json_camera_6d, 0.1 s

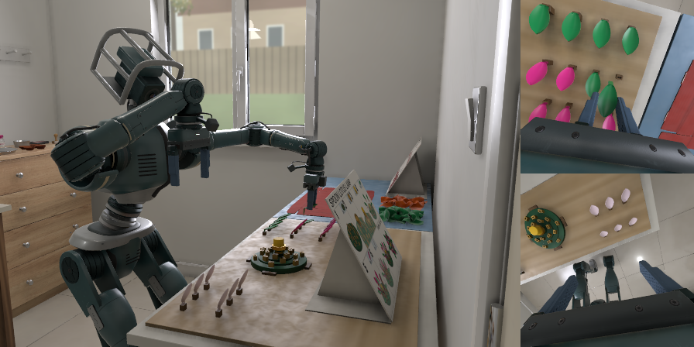R -173 8 1130, 0 99 17, -48 15 -86, 110. L 188 117 1675, -6 98 20, 36 -16 92, 31. Base. Camera 496, 0 -99 -17
{"right": {"position": [-0.173, 0.008, 1.130], "rotation": [0.876, 0.079, -0.476, -0.482, 0.151, -0.863], "gripper": 0.110}, "left": {"position": [0.188, 0.117, 1.675], "rotation": [-0.931, -0.128, 0.341, 0.359, -0.163, 0.919], "gripper": 0.031}, "base": [0.000, 0.000, 0.000]}

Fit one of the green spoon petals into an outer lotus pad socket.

{"right": {"position": [-0.173, 0.009, 1.130], "rotation": [0.876, 0.080, -0.476, -0.482, 0.151, -0.863], "gripper": 0.110}, "left": {"position": [0.179, 0.113, 1.618], "rotation": [-0.904, -0.133, 0.405, 0.423, -0.165, 0.891], "gripper": 0.026}, "base": [0.000, 0.000, 0.000]}
